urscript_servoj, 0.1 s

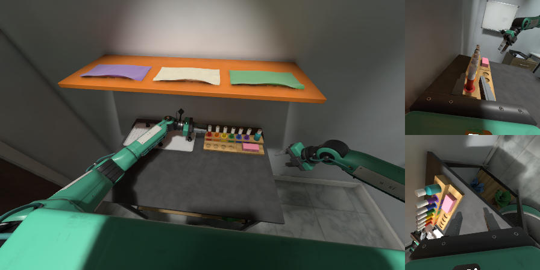R joints 42 76 -63 118 -106 48 85, 513 -342 95, 35 35 -87, -62 -61 -50, 50. L joints 41 25 -46 67 -56 59 -88, 681 51 97, 8 -98 -18, -100 -9 0, 33. Torso joints 661. Base. Head 6 49. Camera 133 6 669, 65 7 -75, 10 -100 0
servoj([0.7316, 1.3316, -1.0941, 2.0524, -1.8482, 0.8337, 1.4784]) # right
rq_move(138) # right
servoj([0.7162, 0.4329, -0.8025, 1.1708, -0.9771, 1.0293, -1.5314]) # left
rq_move(179) # left
set_torso([0.661])
set_base([0.000, 0.000, 0.0000])
set_head([0.0995, 0.8492])

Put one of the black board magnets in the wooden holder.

servoj([0.7033, 0.4914, -0.8097, 1.2458, -1.0010, 0.9766, -1.4653]) # left
